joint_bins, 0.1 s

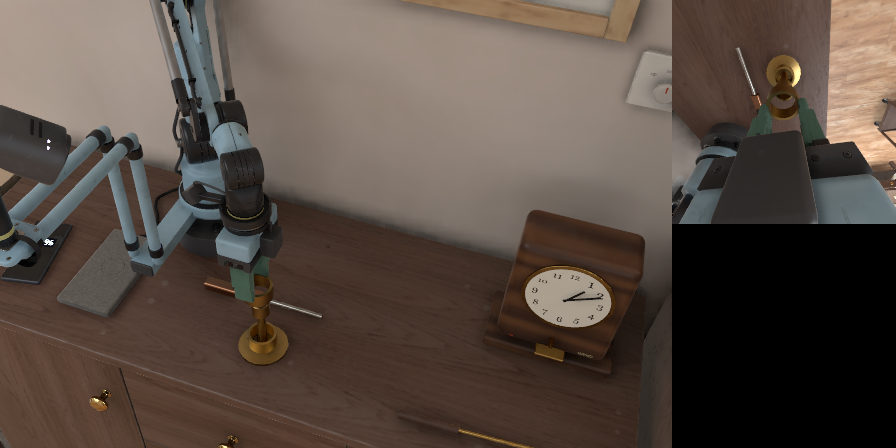R joints 51 -12 111 0 90 -50, 179 -217 151, 0 0 -100, 0 -100 0, 40. Camera 515 -838 946, -23 68 -70, 94 34 2

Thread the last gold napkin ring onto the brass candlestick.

128 130 130 128 128 128 81
